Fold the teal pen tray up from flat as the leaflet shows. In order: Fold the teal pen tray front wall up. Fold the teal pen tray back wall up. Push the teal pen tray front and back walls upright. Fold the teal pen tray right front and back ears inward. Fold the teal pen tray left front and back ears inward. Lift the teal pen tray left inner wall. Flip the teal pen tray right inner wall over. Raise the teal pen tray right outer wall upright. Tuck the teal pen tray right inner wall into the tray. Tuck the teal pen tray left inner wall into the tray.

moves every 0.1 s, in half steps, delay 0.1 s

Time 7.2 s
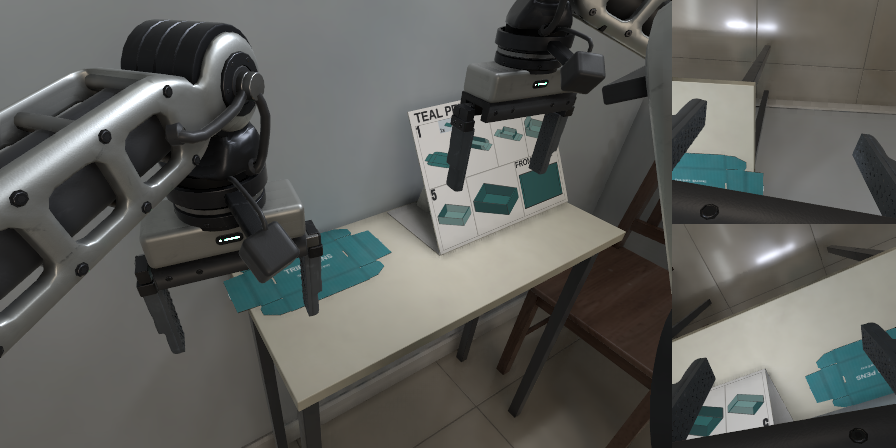C535 R549556353500600500406500466110e612535339 L480570309500600500406500466110e456532243

hold
L499500499
L493500496501498501500
L483498493503494500500
L471496488506490500500e491510474
L462498482508488500500e491516462
L453500477510486498500e486524455
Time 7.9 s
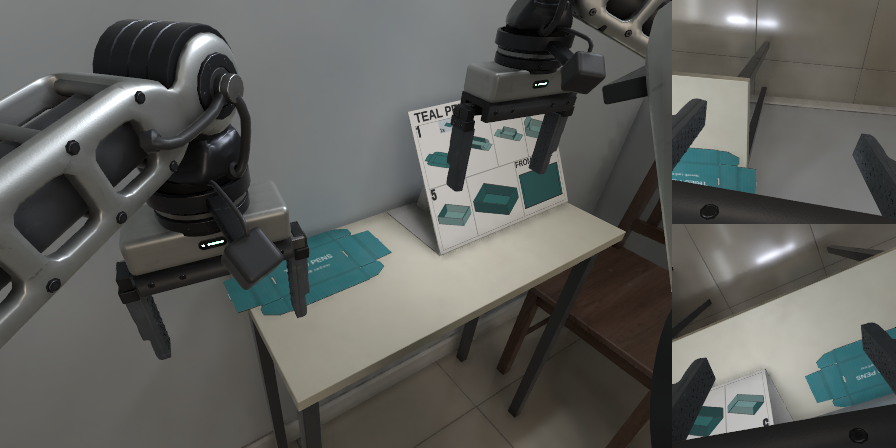C535 R549556353500600500406500466110e612535339 L477569307500600502407501462110e455533240

L446502473511482497500e484532451
L442508469511480497500e481538449
L443514465512482495500e478548446
L444520466512484492500e477558447
L446530471514484491500e476566455
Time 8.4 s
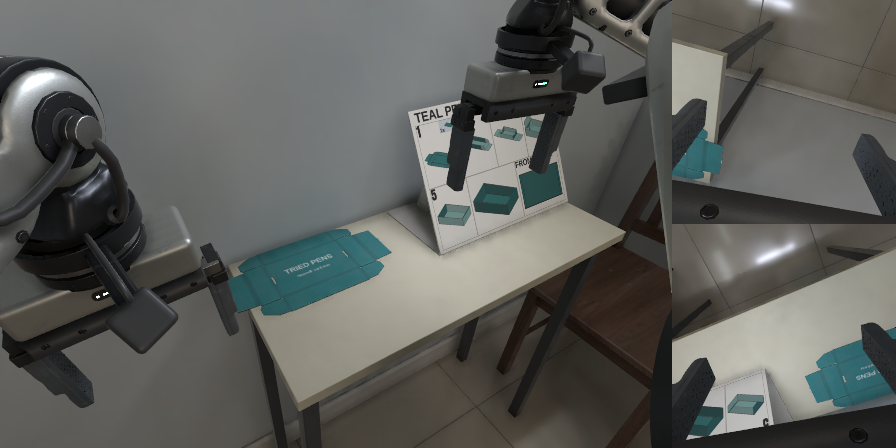C535 R549556353500600500406500466110e612535339 L462571300503599513415509448110e450543226

L452538476512486489500e474574463
L461542484512490489500e474578475
L473548494511494488500e474582487
L483550507509500490500e473580503
L494550519508504491500e474578514
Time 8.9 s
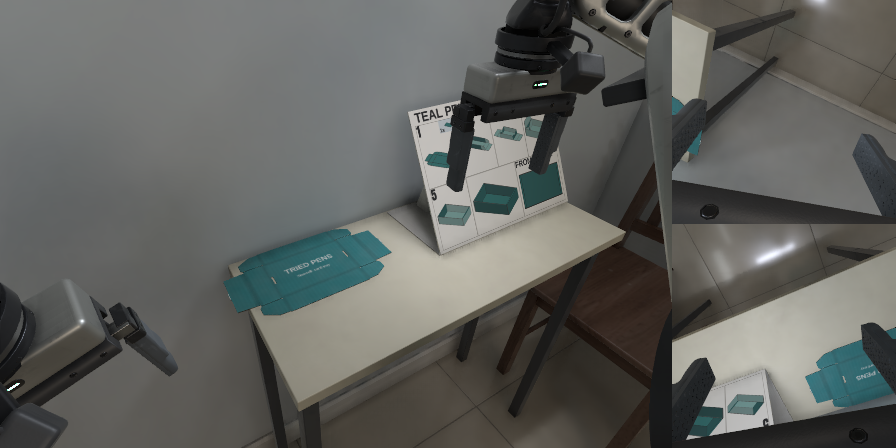C535 R549556353500600500406500466110e612535339 L450581295511596526423525441110e443565218

L506546527509508492500
L516542536508510494500e479564535
L524534543507514498500e480560546
Re500498500 L530528545506516500500e483548555
L535520548506516502500e483536558
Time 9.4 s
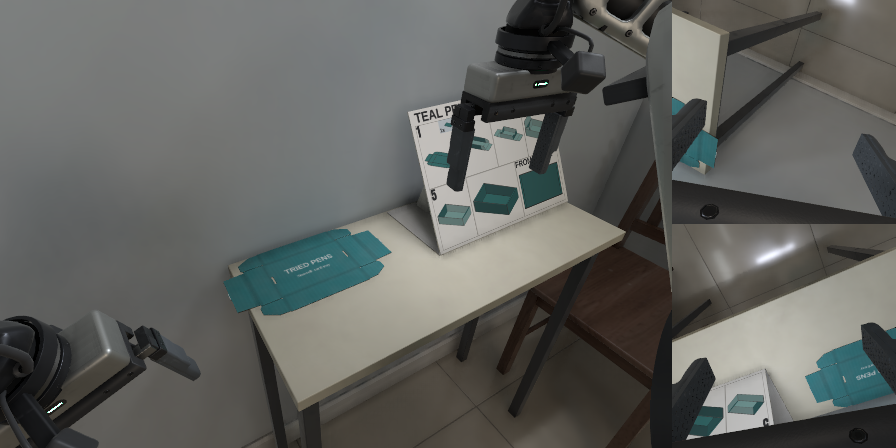C535 R549556353500600500406500466110e612535339 L453593303520592532420535450110e436584226

L538512547506516505500e488528559
L538508542506516505500e492520551
L535504536506514505500e496510547
L532502531505512507500e497508543
L526500525503510505500e498502533
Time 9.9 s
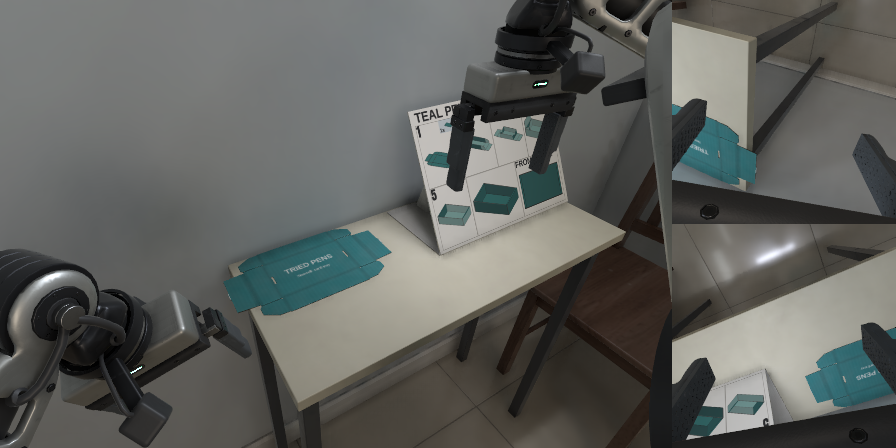C535 R549556353500600500406500466110e612535339 L462597315521592534413533465110e434591241

L521500519503508505500e498500523
L513498512502506504500e500498518
L506500505501504501500
hold
L500500500
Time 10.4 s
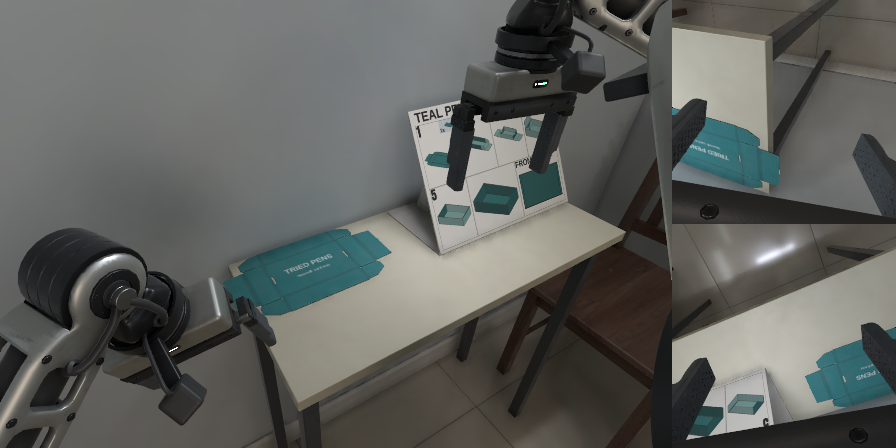C535 R549556353500600500406500466110e612535339 L467597319520592535409530472110e434591248

hold
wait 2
R497502497499500501500
R491504495497502503500
R485508492493502505500
R479510487491502508500
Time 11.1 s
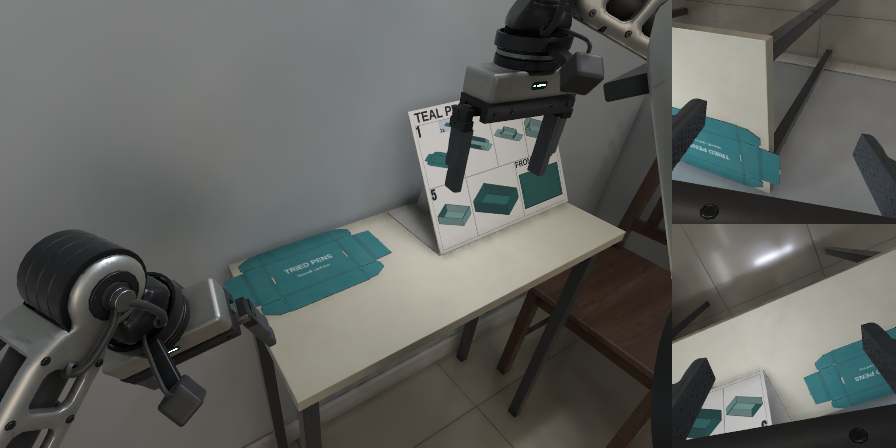C535 R548557353499600499406498467110e612535339 L467597319520592535409530472110e434591248

R474512485487504512500e501504501
R468514479484506515500e501502501
R462514474481508515500e499506504
R457514470475510516500e496508507
R453514463471512517500e498510509
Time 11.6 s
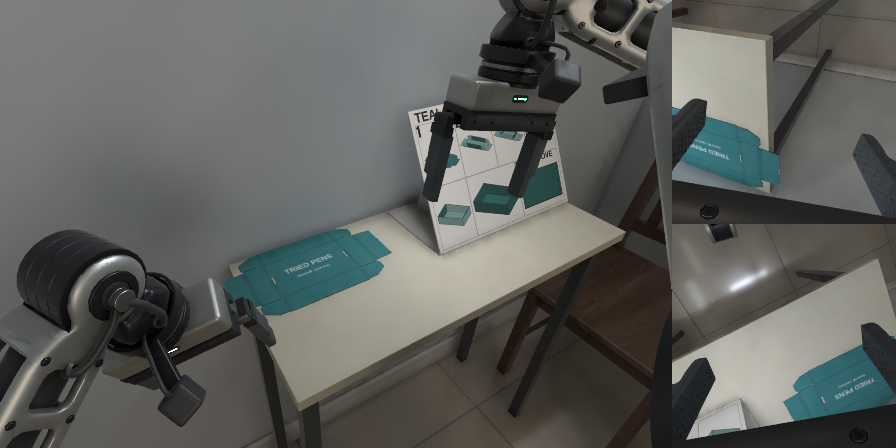C535 R541560348487598486405484472110e611536340 L467597319520592535409530472110e434591248

R448510459467516519500e500510508
R444504458463520521500e499512510
R442500457459522519500e499514510
R439494457451526518500e499514510
R435486458446530516500e498514511
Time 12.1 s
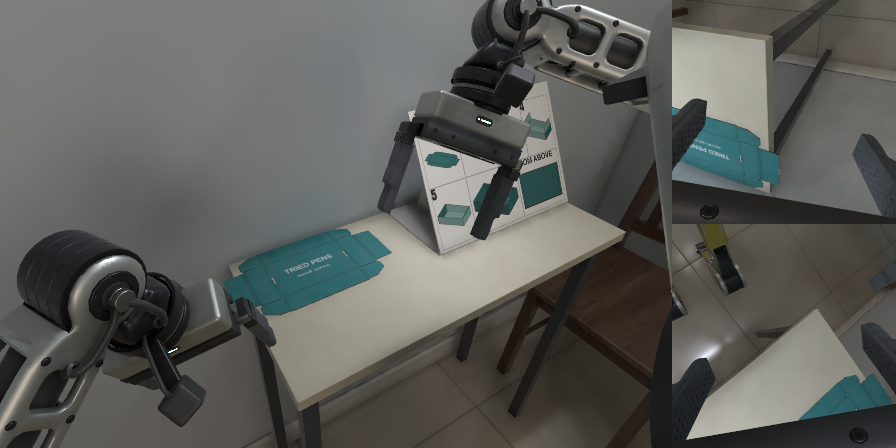C535 R526562337466585460408462497110e610539342 L467597319520592535409530472110e434591248

R434478463440536513500e499516513
R433472473436540512500e499518513
R433468485430542507500e499520513
R432466501424546504500e498520514
R430466518418550499500e499522516
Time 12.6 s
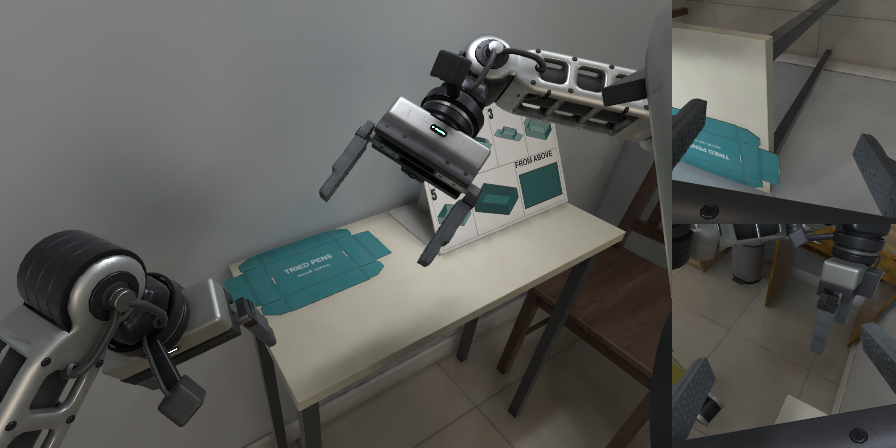C535 R508556329439549437421465550110e609543346 L467597319520592535409530472110e434591248

R433472539413552492500e499524516
R435484560409554488500e498524514
R441504581404558484500e499524513
R448526598401560479500e502524513
R458554610398562473500e501526514
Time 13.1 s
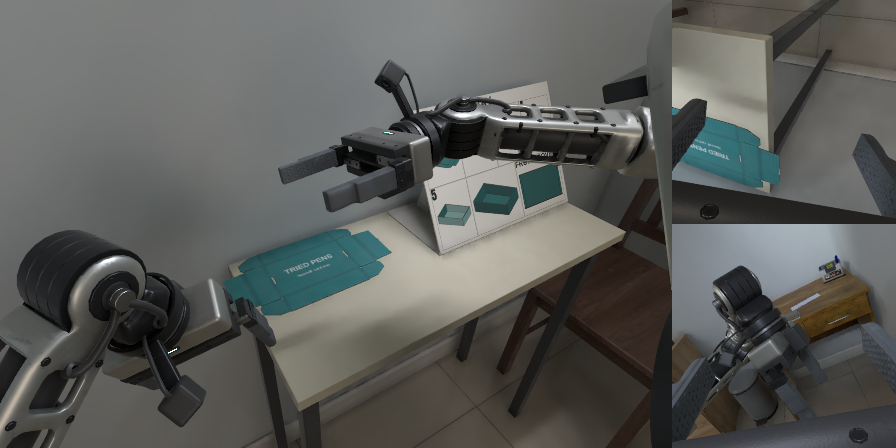C535 R490551341411506454458531585110e609549349 L467597319520592535409530472110e434591248

R473586615396564469500e501528514
R490618614395566465500e502528513
R506630604397566465500
R521592588413562471500
R529498569438556485500e514494499
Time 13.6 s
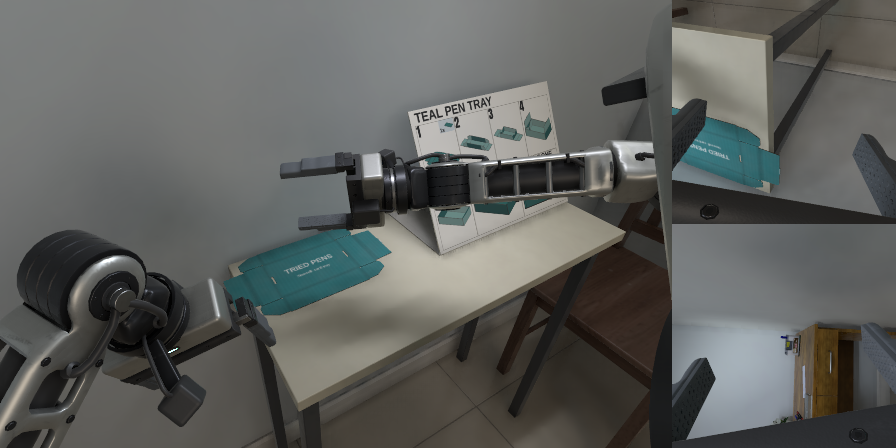C535 R484576371401514507516596524110e609557353 L467597319520592535409530472110e434591248

R535410550457550500500e524484494
R546374536465546506500e526478491
R557368524465542506500e526476489
R567378509463536505500e526478489
R574404499460530502500e525484490
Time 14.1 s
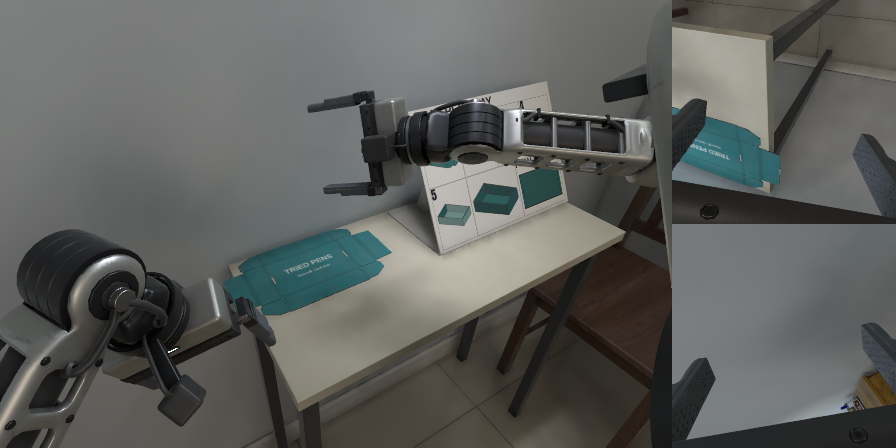C535 R496556384413527541515594469110e614552351 L467597319520592535409530472110e434591248

R572438492459524495500e517490493
R567468482457516485500e505496497
R565484469456508480500e501498499
R565492457459500477500e501498499
R569492446460492475500e501498499
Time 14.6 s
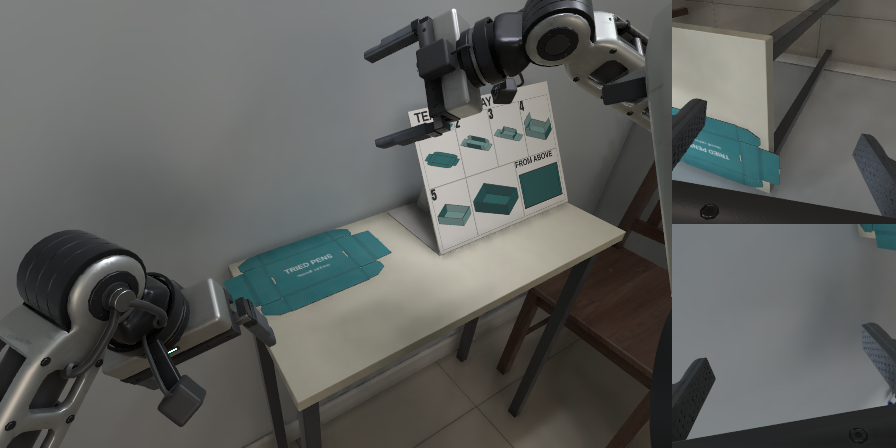C535 R515540379424550541512573433110e618550349 L467597319520592535409530472110e434591248

R571492438462486477500e501498499
R571502435463482472500e496498499
R543538452467480462500e473494500
R495576488475486456500e454490497
R467596513485494460500e446488495
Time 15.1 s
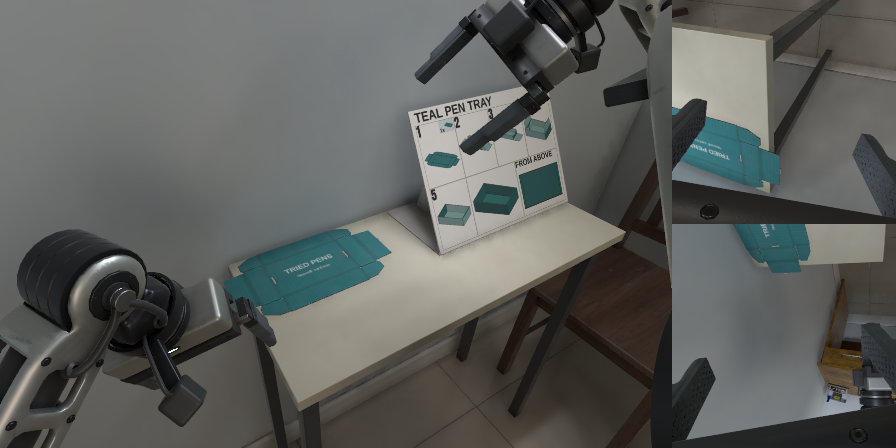C535 R533542363438578510536539416110e617549349 L468596319520592535409530472110e434591248

R467592522491498465500e450492493
R479582521494500468500e453492493
R484574521494500471500e457492491
R490568520496502472500e458494490
R494558522497504476500e463496491
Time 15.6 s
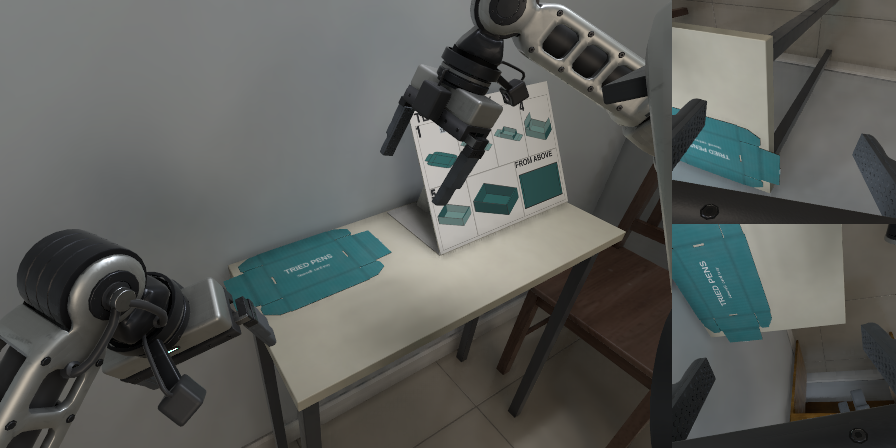C535 R526565368467594498548515414110e604547347 L467597319520592535409530472110e434591248

R498550520500504479500e468496490
R503544521500504482500e471496490
R504536520500504482500e471498490
R505530518501502484500e473498492
R505526515502502486500e477498490
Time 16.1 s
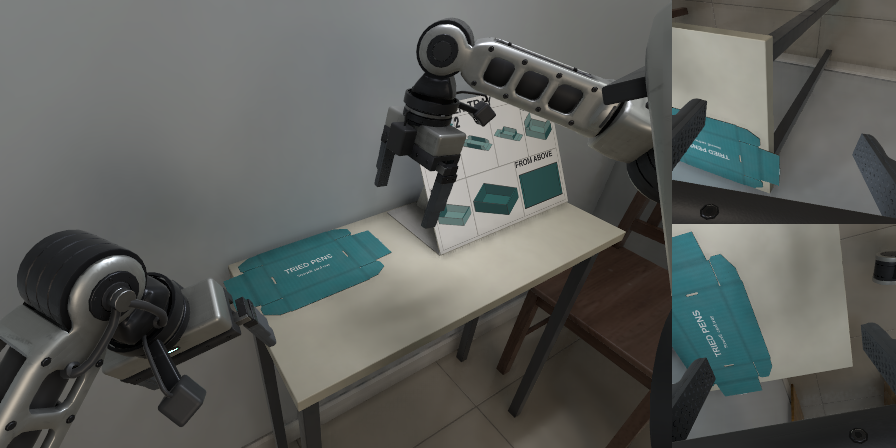C535 R526578374487599498547504412110e595546345 L467597319520592535409530472110e434591248

R506520514502504489500e481500491
R505516512502502491500e484500494
R505512512502502491500e487498494
R503510508501502493500e488498495
R503506505501502496500e493500496
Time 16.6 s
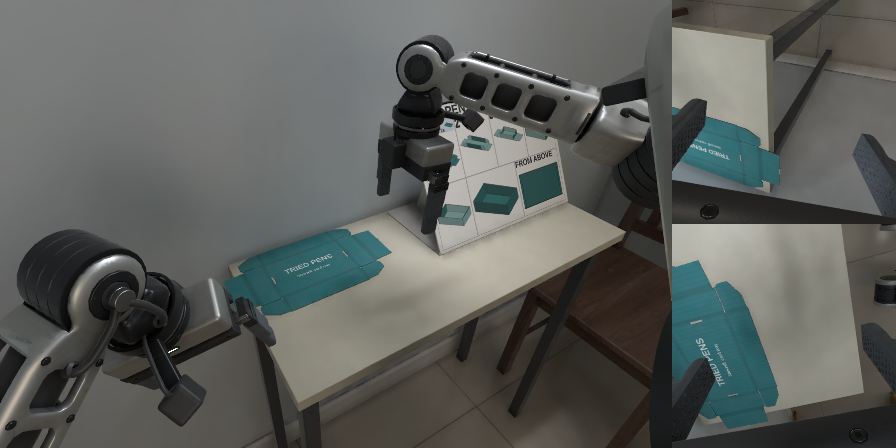C535 R527584378497600499545500411110e589546343 L467597319520592535409530472110e434591248

R502504504e496500496
R501502501501500499500e497500500
Re500498500
hold
hold
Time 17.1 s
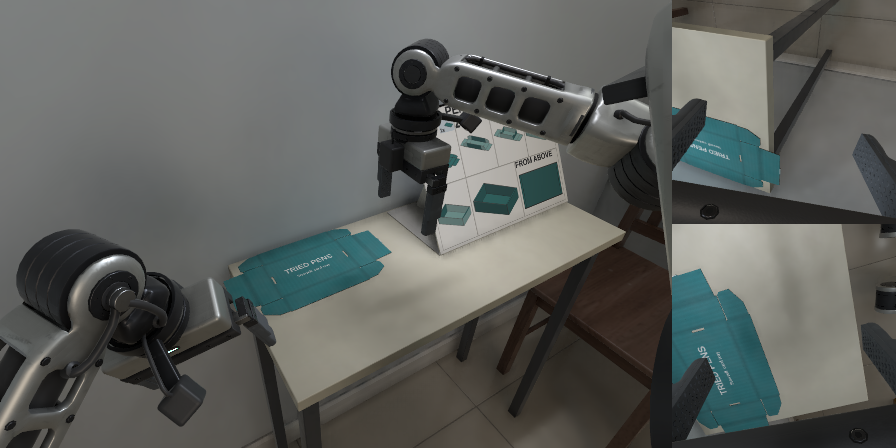C535 R528585378500600500545500411110e588546342 L467597319520592535409530472110e434591248

hold
L541490499497508479500
L589476496495518455500
L617452486489524434500
L627428471485526420500
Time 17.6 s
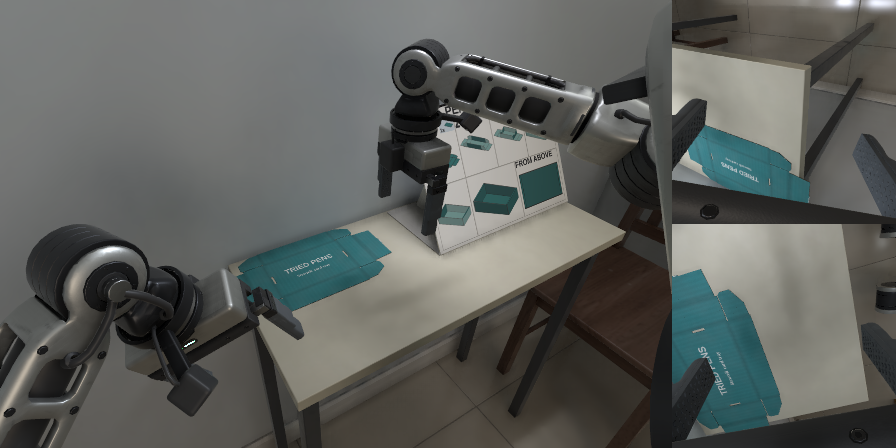C535 R528585378500600500545500411110e588546342 L480593318543586529416549478110e434592251

L622406462480526415500e504518528
L608388457475524414500
R499500501 L584370463470520414500
L561356474463518416500
R499500499 L535348485458516417500
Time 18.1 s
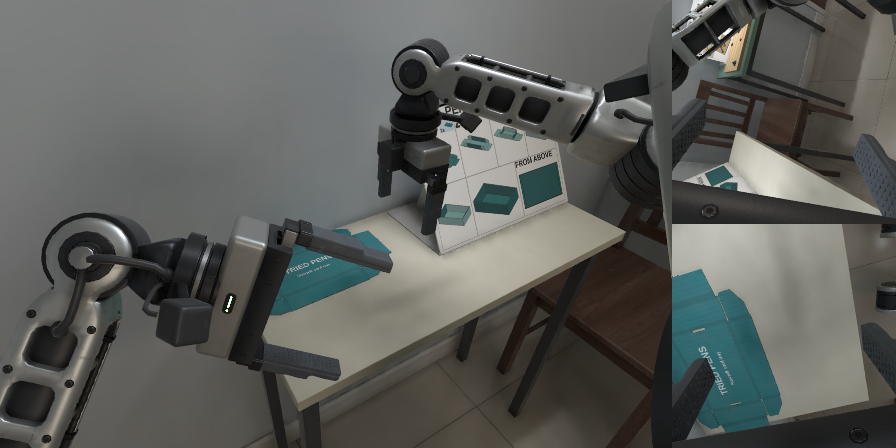C535 R528585378500600500545500411110e588546342 L508564308595532500470591473110e436597260

L513346498453514421500e512518538
L491352513447512424500e512514532
L476360530442512427500e513512533
L461374553436510430500
R501500501 L449388575432510434500
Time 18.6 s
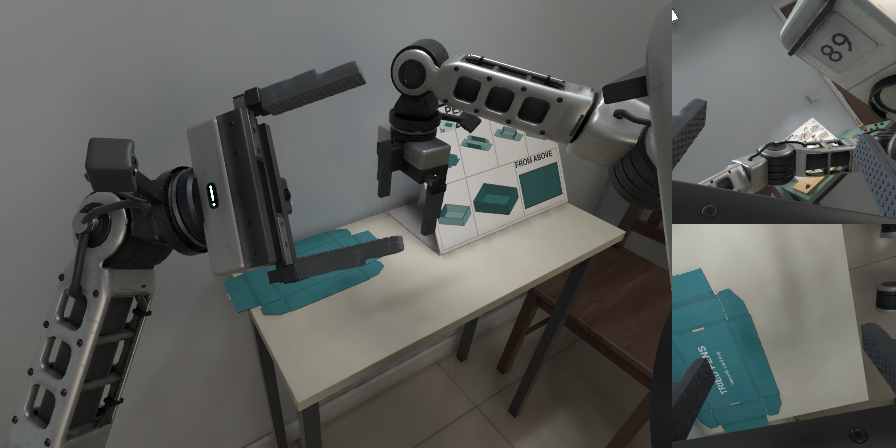C535 R527585378500600500545500411110e588546342 L508524311591460492524568431110e440601271

L442408598430510440500
L442432617425508446500
L450462635419502452500
L462494648417498458500
L476528656416492468500
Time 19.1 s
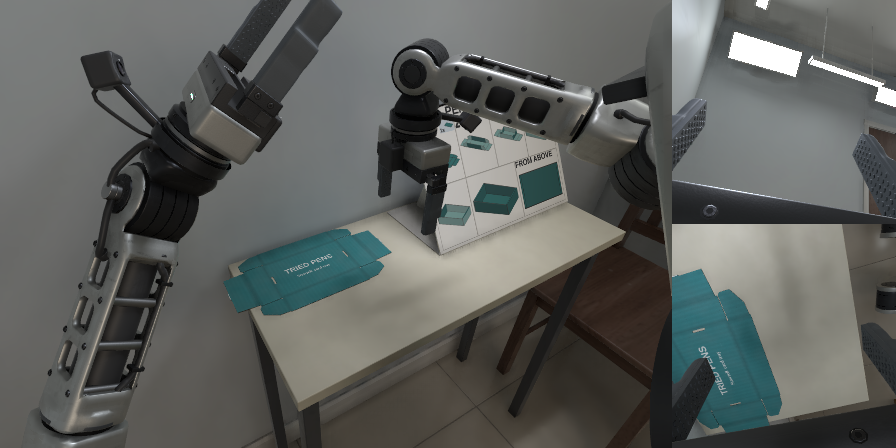C535 R528585378500600500545500411110e588546342 L494506342562428530536492407110e442598278

L485552655416486476500
R499498499 L481564636424480483500
L475572615434478487500
L469578604437476487500
L460588596433470485500e515394484
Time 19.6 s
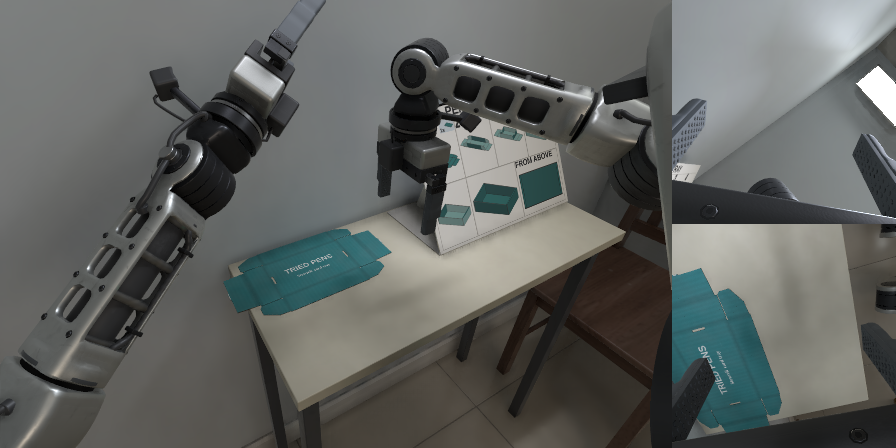C535 R527585378500600500545500411110e588546342 L490521378542457580539429441110e440579276

R501502499 L451600585428464484500e525398493
L442620571422460482500e533410502
L441628552422458476500
L447628523420456472500
L460620494422456471500
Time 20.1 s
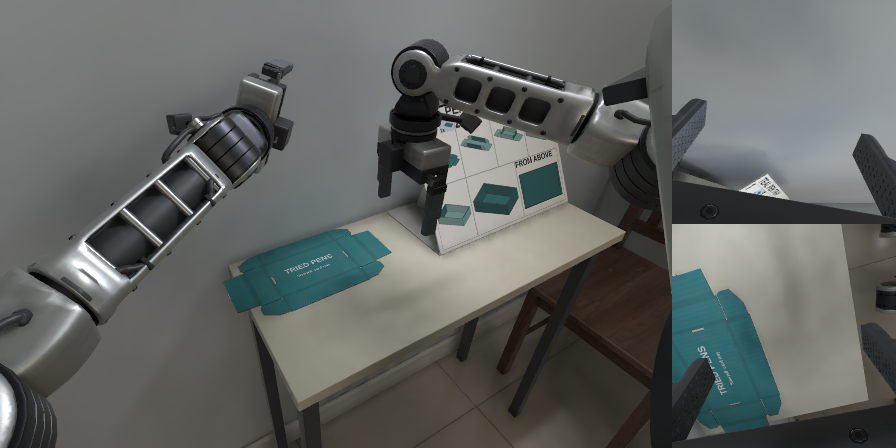C535 R528585378500600500545500411110e588546342 L476551397508516598530406513110e446556276

R501500501 L474610466424458468500
L484602446424458468500e530474524
L500588425423458469500e533472524
L516572407423460469500e531478525
L528556388422462470500e528482522
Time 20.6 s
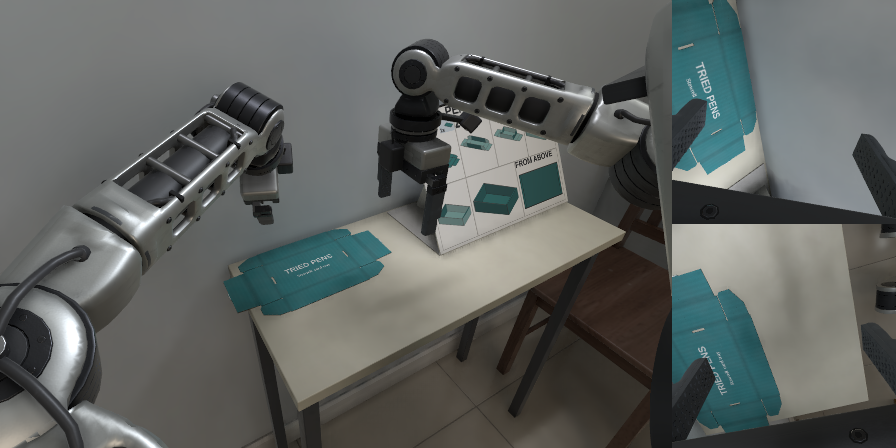C535 R528585378500600500545500411110e588546342 L472578383489578561487438577110e454548282

L537540377420464472500e525486520
L540518383431470476500e523484513
L536500403444478482500e519484506
L521494441467488489500e512490505
L507498480
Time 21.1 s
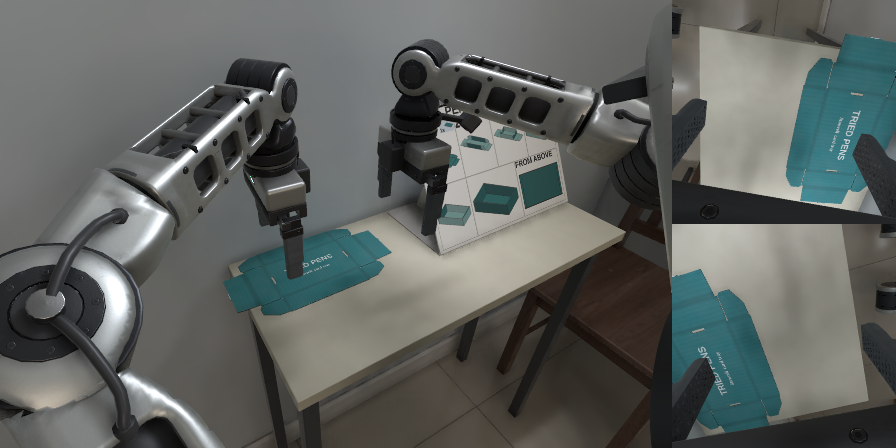C535 R528585378500600500545500411110e588546342 L481584354499600502456497590110e461543285

L500502497497500500500
hold
hold
B508500505
B521500514
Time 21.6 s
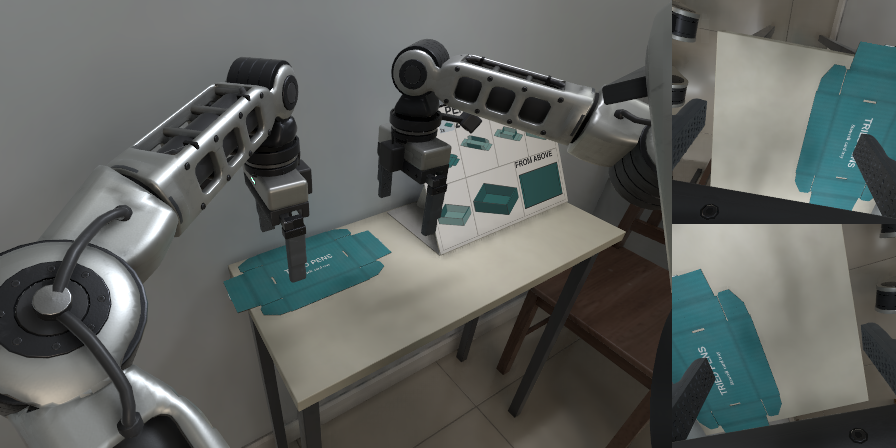C535 R528585378500600500545500411110e588546342 L481584353500600500455500590110e461543286

B530501520
B528501518
B515500510
hold
L503496497
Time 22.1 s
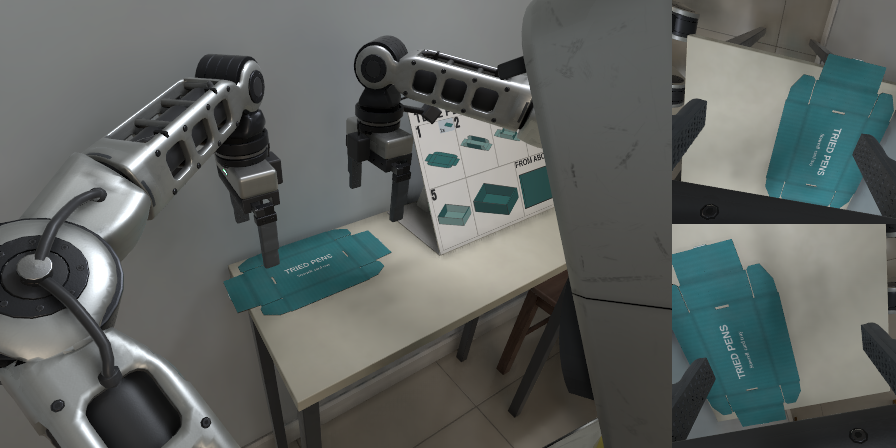C535 R516585387500600500550500413110e579546354 L472584360500600500451500587110e455543291

hold
hold
hold
R482532499504500501500 L501516501
R462564499507500504478 L501530501500500500489
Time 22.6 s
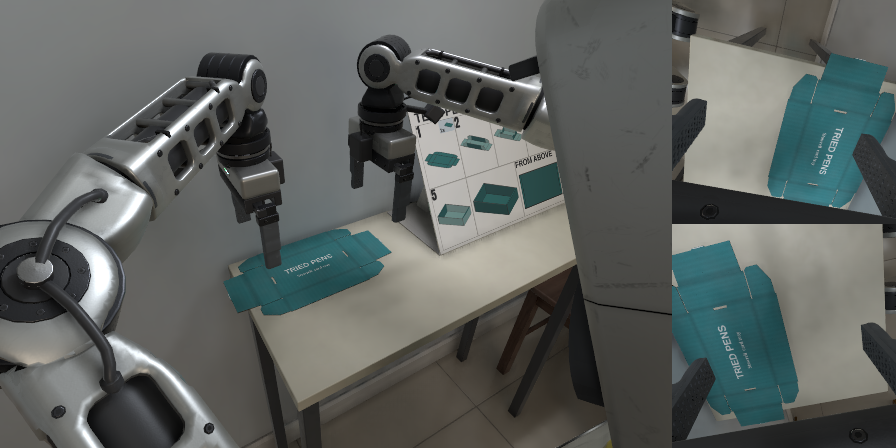C535 R517586387499600500549501413110e580546354 L472584359500600500451500587110e456543291

R453578499507500504500 L500538500
R455576500507500504460e479526504 L500536500500500500483
R459578499507500504478e480524503 L500534500
R460578500509500506476 L500536500500500500489
R462576502509500506500 L499536499
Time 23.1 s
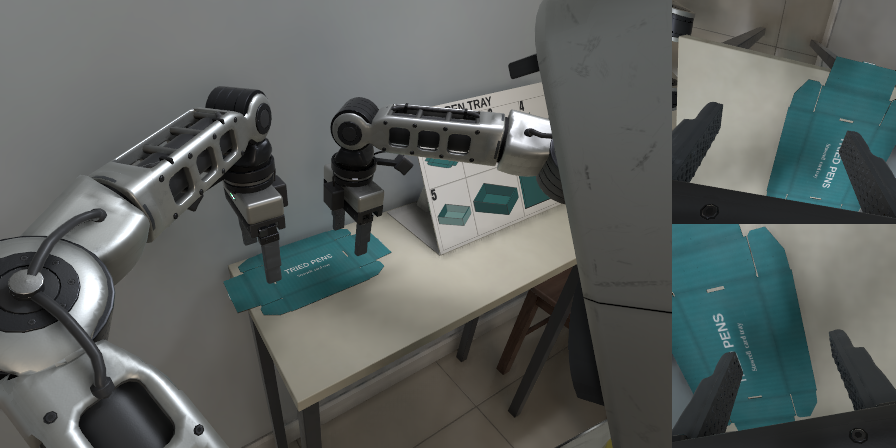C535 R505607387496600507549508413051e575553356 L472594360500600500451500587077e453546291

R460574500509500506478 L497534500500500500489
R458574497509500506500 L497534500
R459570496507500504500e466534492 L499532501e497508500
R476542499 L500520500
R492512500 L501506501
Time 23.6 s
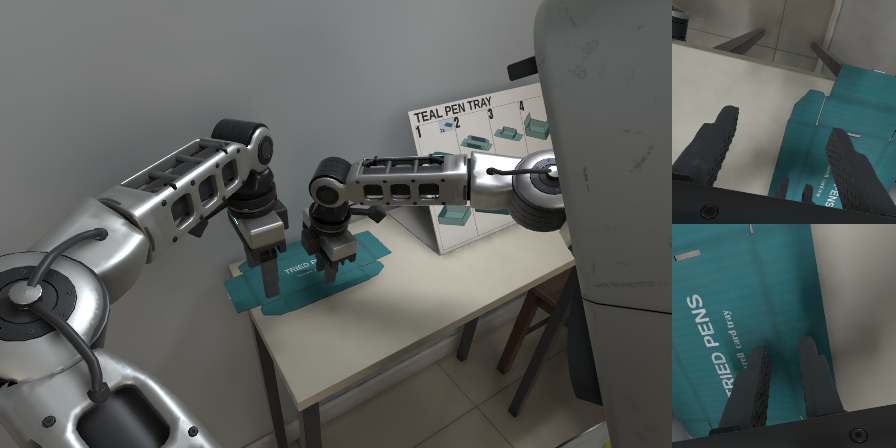C535 R494627386492599514549516414022e567563356 L472603360500600500451500587066e451550291

R499498501501500501500
R500500500501500501478 L500500500500500500489
hold
hold
hold
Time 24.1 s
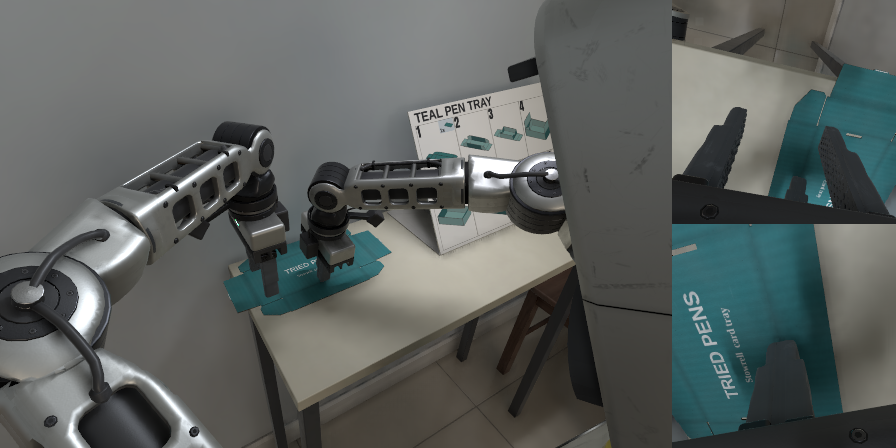C535 R494627386491598515548518414000e566563356 L472604360500600500451500587055e451550291

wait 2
R501512499
R503524497
R503526497
R503520494
R510512482
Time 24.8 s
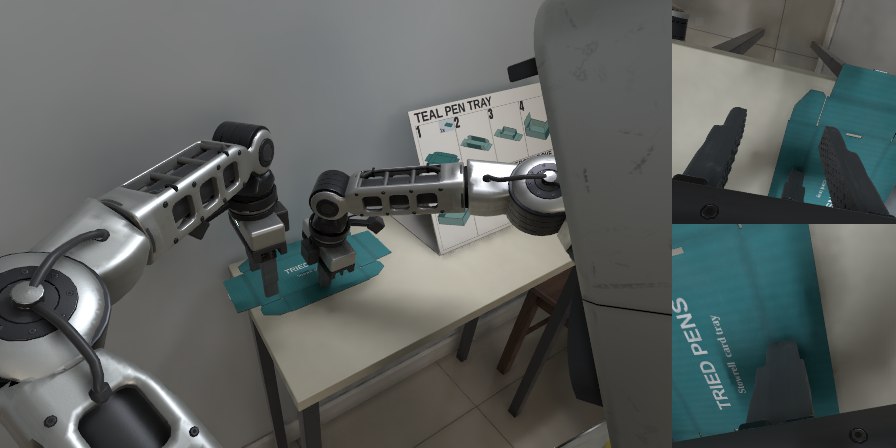C535 R494631386491598515548517414000e567565357 L472604360500600500451500587055e451550291

R520512463
R528514449e525470506
R534516440e528466503
R538516431e527468501
R541516428e524470498
